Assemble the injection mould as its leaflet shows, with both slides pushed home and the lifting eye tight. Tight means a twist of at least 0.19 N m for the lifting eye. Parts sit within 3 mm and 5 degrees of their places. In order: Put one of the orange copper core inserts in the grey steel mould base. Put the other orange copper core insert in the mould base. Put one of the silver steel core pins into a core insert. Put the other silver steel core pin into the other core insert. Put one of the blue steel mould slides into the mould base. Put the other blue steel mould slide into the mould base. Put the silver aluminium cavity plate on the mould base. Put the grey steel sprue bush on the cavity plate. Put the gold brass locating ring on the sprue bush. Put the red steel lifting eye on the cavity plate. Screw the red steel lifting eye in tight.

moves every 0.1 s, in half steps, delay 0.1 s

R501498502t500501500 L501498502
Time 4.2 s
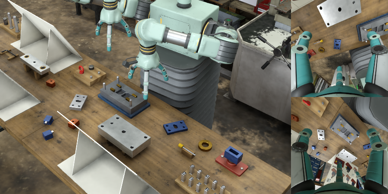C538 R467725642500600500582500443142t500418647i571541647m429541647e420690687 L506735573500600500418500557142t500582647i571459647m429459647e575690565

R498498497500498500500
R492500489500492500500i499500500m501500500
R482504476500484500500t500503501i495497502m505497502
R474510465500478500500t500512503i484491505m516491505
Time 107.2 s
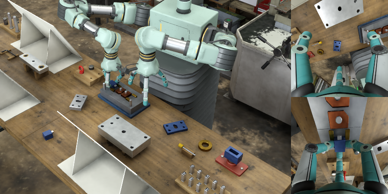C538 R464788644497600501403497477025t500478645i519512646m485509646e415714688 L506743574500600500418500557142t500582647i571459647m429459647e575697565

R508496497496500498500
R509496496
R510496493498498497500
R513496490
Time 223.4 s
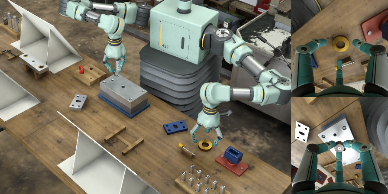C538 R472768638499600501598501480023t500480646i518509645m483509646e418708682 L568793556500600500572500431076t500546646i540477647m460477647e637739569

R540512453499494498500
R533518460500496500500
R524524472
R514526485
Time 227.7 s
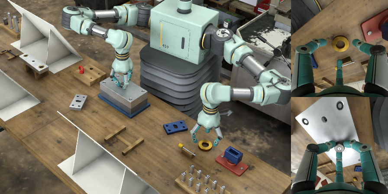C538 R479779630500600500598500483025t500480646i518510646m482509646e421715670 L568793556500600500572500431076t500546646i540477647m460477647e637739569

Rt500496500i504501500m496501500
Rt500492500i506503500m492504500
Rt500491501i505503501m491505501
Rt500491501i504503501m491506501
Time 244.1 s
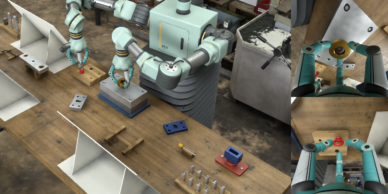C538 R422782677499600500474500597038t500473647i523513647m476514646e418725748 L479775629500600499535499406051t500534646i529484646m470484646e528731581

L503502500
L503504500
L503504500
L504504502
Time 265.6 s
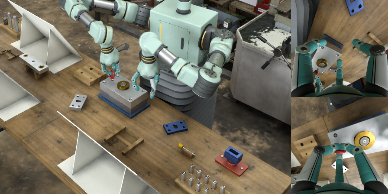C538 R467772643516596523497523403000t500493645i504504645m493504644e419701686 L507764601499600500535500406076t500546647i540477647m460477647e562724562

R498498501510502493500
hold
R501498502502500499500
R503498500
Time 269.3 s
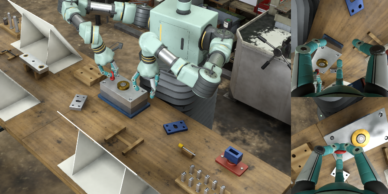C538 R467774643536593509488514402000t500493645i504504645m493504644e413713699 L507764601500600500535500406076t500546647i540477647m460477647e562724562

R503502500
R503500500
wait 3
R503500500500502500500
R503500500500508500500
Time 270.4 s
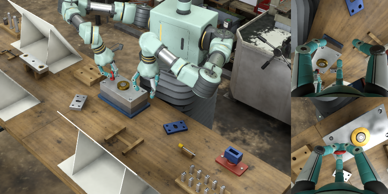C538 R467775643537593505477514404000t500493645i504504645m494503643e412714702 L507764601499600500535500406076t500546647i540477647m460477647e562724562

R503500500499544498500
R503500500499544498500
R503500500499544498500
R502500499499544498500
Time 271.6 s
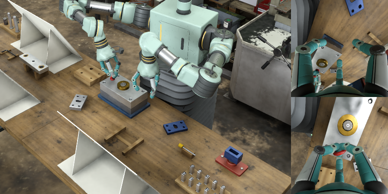C538 R467775641531592477418514445000t500493645i505503645m494503643e411719714 L507764601499600500535500406076t500546647i540477647m460477647e562724562

R500498500498544501500
R500498500500540500500
R500498500499536498500
R500498500499528498500
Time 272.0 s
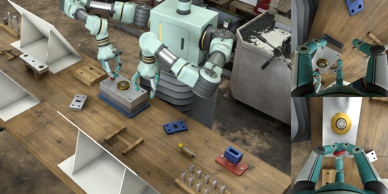C538 R467775641525592470407514466000t500493645i505503645m494503643e411719715 L507764601499600500535500406076t500546647i540477647m460477647e562724562

R501498502500520500500e500494500
R501498502500512500500
hold
hold
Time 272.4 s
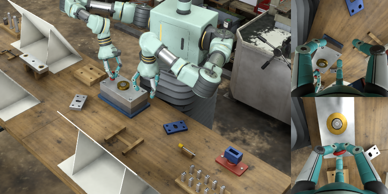C538 R467775641521592467404514477000t500493645i505503645m494503643e411718716 L507764601499600500535500406076t500546647i540477647m460477647e562724562

hold
R501496502
R501494502
R501492502
R501490502
R501488502
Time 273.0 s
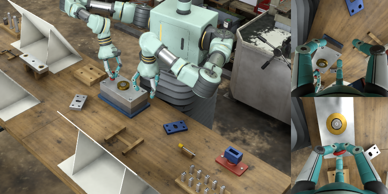C538 R467775641521592467404514478000t500493645i505503645m494503643e411718716 L507764601499600500535500406076t500546647i540477647m460477647e562724562

R501488502i488493492
hold
Rm508495495
hold
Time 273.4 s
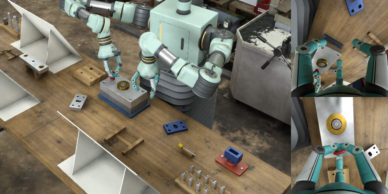C538 R467774641522592467404515478000t500493645i505503645m494504644e412718716 L507764601500600500535500406076t500546647i540477647m460477647e562724562

hold
R501490502
R501488502
R502486503
R502486503
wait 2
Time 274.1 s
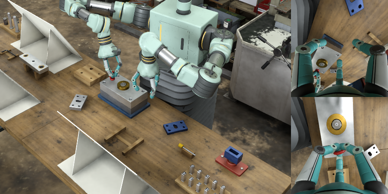C538 R467773641522592467404515478000t500493645i504504645m493504645e412718716 L507764601500600500535500406076t500546647i540477647m460477647e562724562

R501490502
R501494502t500505497i493495495m506496496
R501496502t500492500i506502499m495503500
Rt500477501i521511501m482510502
R501496502t500480501i524514501m477513501
R503498500t500482501i521512501m481511501
Ri510506501m487507501
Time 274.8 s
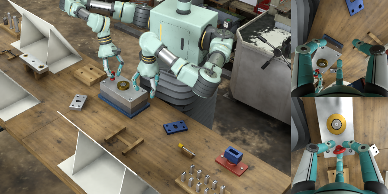C538 R467773641521592466404514478038t500473646i523513646m476514646e412718716 L507764601499600500535500406076t500546647i540477647m460477647e562724562

Rm496502500
Rt500498500m500499500
R504498502501500502500m501499500
R501496504504500505500
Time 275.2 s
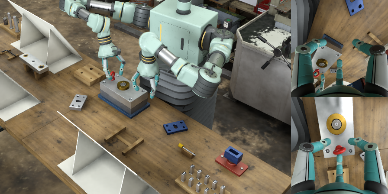C538 R467774641521592467404514478053t500466647i530517647m470517646e412718716 L507764601500600500535500406076t500546647i540477647m460477647e562724562

R498494504508502507500t500498500i501501500m499501500
R498494504513500510500
R500494503517496512500
R501496502519484516500
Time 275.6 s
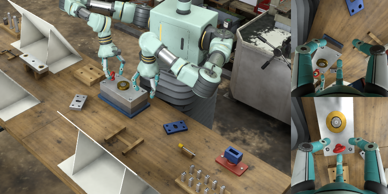C538 R466773642517595472403511478055t500464647i531518647m469518646e412715712 L507764601500600500535500406076t500546647i540477647m460477647e562724562

R501498502518474514500
R501498502515466514500
R501498502513462510500
R502496499510460510500
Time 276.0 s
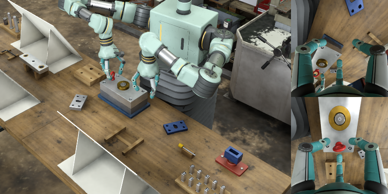C538 R466773642513598484407506463056t500464647i531518647m469518646e413711705 L507764601500600500535500406076t500546647i540477647m460477647e562724562

R502498499507460510500
R503498498504458509500
R503498500504458509500
R504498499504458509500
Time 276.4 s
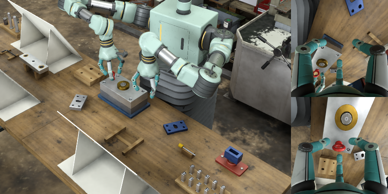C538 R466773642511599491419504442056t500464647i531518647m469518646e414708701 L507764601500600500535500406076t500546647i540477647m460477647e562724562

R503498500504458509500e509480476
R504498502504458509500
R501496502503458508500
R501496502503458508500
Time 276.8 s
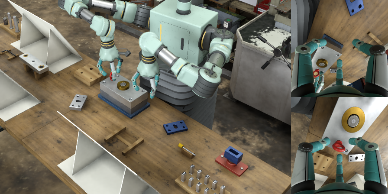C538 R466773642508600495435502424056t500464647i531518647m469518646e415705697 L507764601500600500535500406076t500546647i540477647m460477647e562724562

R501498502502458509500
R503498500502458509500
R503498500502458509500i499499500
R504498502502458509500t500504499i494497498m504497499
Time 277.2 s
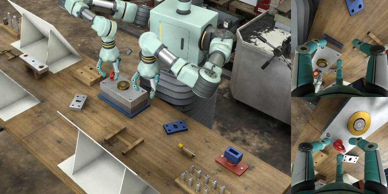C538 R465774642504600498455500410056t500464647i531518647m469518646e417703694 L507764601500600500535500406076t500546647i540477647m460477647e562724562

R502498503500458507500t500502500i499499500m502499500
R502498503500458507500t500504499i495497498m505497499
R502498503499458506500t500501501i500500501m501499501
R502498503499462506500t500502500i497498500m503498500
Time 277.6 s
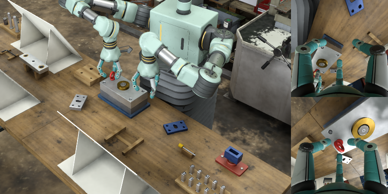C538 R465774642500600499479499402047t500468646i527515646m473516646e418701693 L507764601500600500535500406076t500546647i540477647m460477647e562724562

R503498500499466506500t500499501i501501501m499501501
R503498500500474503500t500500501m500501500
R503498500500480503500t500499500m499501500
R501498502t500501500i501500500
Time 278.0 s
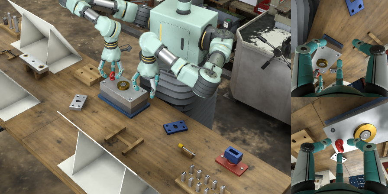C538 R465774642499600499496498400048t500468647i527516647m473516646e418700692 L507764601499600500535500406076t500546647i540477647m460477647e562724562

hold
R501498502500498500500
hold
hold
hold
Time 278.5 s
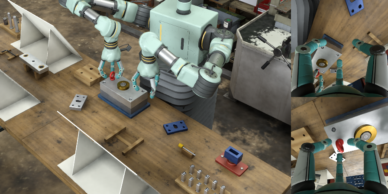C538 R465774643498600498498498400048t500469647i528516647m472516646e418700692 L507764601499600500535500406076t500546647i540477647m460477647e562724562

R504496499t500509500i493496500m507496500
R506496501t500513500i490494500m510494500
Ri490494500m510494500
R506498501500504500500i495497500m504497500
R504498499500522500500t500501500i496498500m504497500
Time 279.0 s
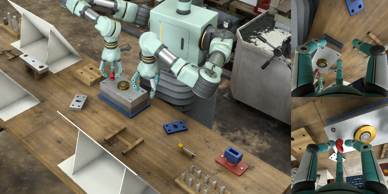C538 R465774643498600498498498400026t500480647i519510647m481511647e418700692 L507764601500600500535500406076t500546647i540477647m460477647e562724562

R504498499499548498500t500504498i497498498m503498498
R503498500497582500500t500508496i493496496m507496496e498504497
R504498499497610500500t500511495i490494494m510495494
R504496499497628500500t500511495i491495495m509495495
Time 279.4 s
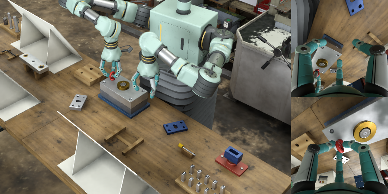C538 R465774643498600499469498405017t500481646i513507644m486508644e418701692 L507764601500600500535500406076t500546647i540477647m460477647e562724562

R505496496496636498500m507496497
R504496495496638498500t500510496i495497498
R501496494496640498500t500510496m503500500
R499496496496640498500t500511496i495496498
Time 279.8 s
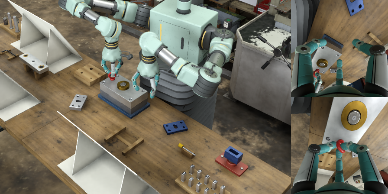C538 R466774643498600499412498453008t500484646i509505642m491503642e417704691 L507764601499600500535500406076t500546647i540477647m460477647e562724562

R499496496496640498500t500509496i496497498m502502500
R498496497496640498500t500507497i499499499m499503501e496514498
R499496498496640498500t500505498i502500500m497505502
R497496500497640500500t500503498i503500501m496505503
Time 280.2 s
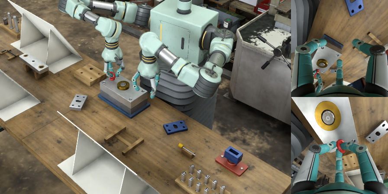C538 R466774642499600499405499530009t500484646i509505643m491504642e416707691 L508764601499600500535500406076t500546647i540477647m460477647e562724562

R497496502497640500500t500503499i504501502m496506503
R497496502497640500500t500502499i503503502m497502502
R500496503496640498500i503503502m498501501
R500498503496640498500t500503499m498501500
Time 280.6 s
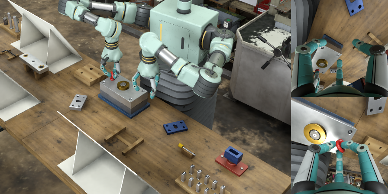C538 R466774642498600498455500589017t500481647i513507645m486508646e415710690 L508764601499600500535500406076t500546647i540477647m460477647e562724561

R501498504498638497500i502501501
R501498504499638498500t500503499e498518497
R501498504499640498500t500501499i501501501m500500501
R501498504499640498500t500502499m500500501
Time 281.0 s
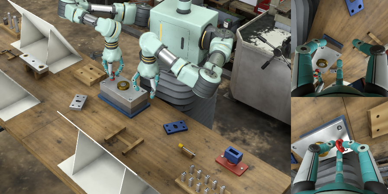C538 R466774642498600498531502595021t500480648i515508646m484509645e414713690 L507764601499600500535500406076t500546647i540477647m460477647e562724562

R502496503499640498500
R502498503498640497500t500504498
R502498503498640497500
R504498505499640498500t500505498
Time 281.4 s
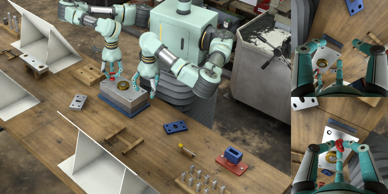C538 R465774642498600498590502544022t500480647i516509647m484509646e414718689 L507764601499600500535500406076t500546647i540477647m460477647e562724562

R504498505499638498500
R505498504499638498500t500505498
R505498504499634498500t500506498
R507496502499618498500
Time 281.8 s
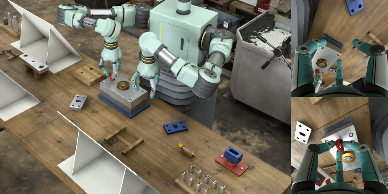C538 R465774642498600498594501467022t500480647i516509647m484509646e413722688 L507764601500600500535500406076t500546647i540477647m460477647e562724562

R507498502499592498500e500514493
R506498501499558498500t500506498
Rt500506497m502501500
hold
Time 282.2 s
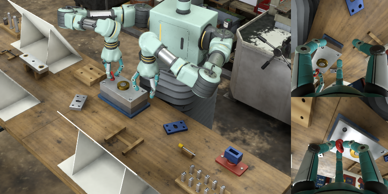C538 R465774642498600498567500426021t500481647i516509647m483509647e413724687 L507764601500600500535500406076t500546647i540477647m460477647e562724562

Rt500506497
hold
Rt500506498
Rt500497498i508504500m494505500
Rt500490498i511506500m488508499
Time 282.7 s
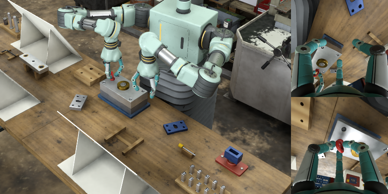C538 R465774642499600498565500424023t500480646i517510647m483510647e413724687 L507764601500600500535500406076t500546647i540477647m460477647e562724561

Rt500489498m487509499
Rt500490500m493504500
Rt500496501m498500500
Rt500499502
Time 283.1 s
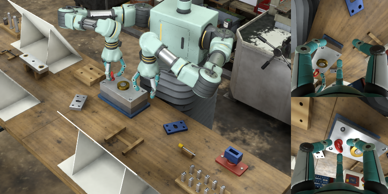C538 R466774642499600498566500424047t500469645i526515647m472517646e413724687 L508764601499600500535500406076t500546647i540477647m460477647e562724561

R502498503501488502500m501499500
R504496502501468502500
R504496502501438502500
R503496500501408502500
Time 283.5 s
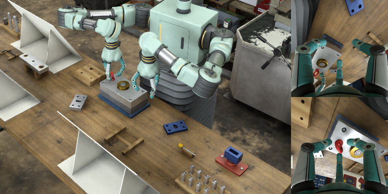C538 R466774642498600499576500435046t500469647i526515647m473516646e413723687 L507764601500600500535500406076t500546647i540477647m460477647e562724561

R501498502501386502500
R501498502501374502500
R501496502502370503500
R501496502502370503500
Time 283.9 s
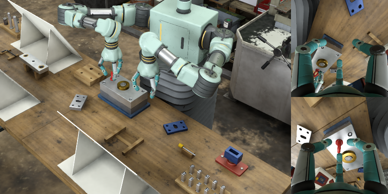C538 R465774642498600499600502497046t500469647i526515647m473516646e414719688 L507764601500600500535500406076t500546647i540477647m460477647e562724561

R503496500502370503500
R504498502502370503500
R503496500501370502500
R504496502501368502500
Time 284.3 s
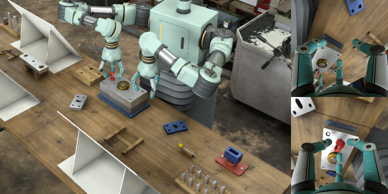C538 R465774642498600498575503566046t500469647i526515647m473516646e414715689 L507764601500600500535500406076t500546647i540477647m460477647e562724561

R501496502502368503500
R503498500502368503500
R501498502502370503500
R503498500504370502500e505476504
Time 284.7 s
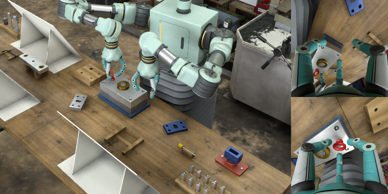C538 R465774642498600498509502600046t500469647i526515647m473516646e415712690 L507764601500600500535500406076t500546647i540477647m460477647e562724561

R503496500502370503500
R503496500502370503500
R503496500501370502500
R504498502503368500500
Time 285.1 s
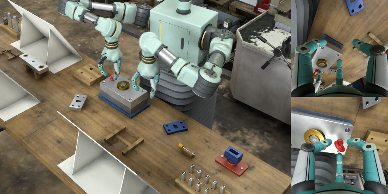C538 R466774642498600498439500579046t500469647i526515647m473516646e416708690 L507764601499600500535500406076t500546647i540477647m460477647e562724562

R504498502504368502500
R501498502502368503500
R500498500502370503500
R501498502501370502500
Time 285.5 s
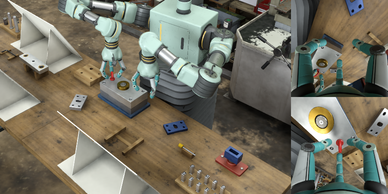C538 R466774642498600498401498515046t500469647i526515647m473516646e416706691 L507764601499600500535500406076t500546647i540477647m460477647e562724562

R503498500501370502500e507480502
R503498500501370502500
R503498500502368503500
R503496500502368503500
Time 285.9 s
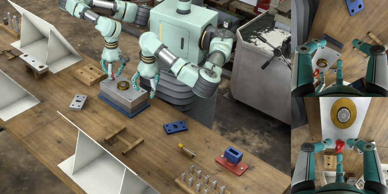C538 R466774642498600498418497443046t500469647i526515647m473516646e417702692 L507764601500600500535500406076t500546647i540477647m460477647e562724562

R503498500502380503500
R503496500502402503500
R504498502501432502500
R502498503501462502500
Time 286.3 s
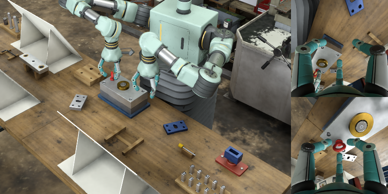C538 R466774642498600498465497406046t500469647i526515647m473516646e418700691 L507764601500600500535500406076t500546647i540477647m460477647e562724562

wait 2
R503496500
hold
Rt500504500i496498500m503498500
R503500500t500512500i489494500m510494500
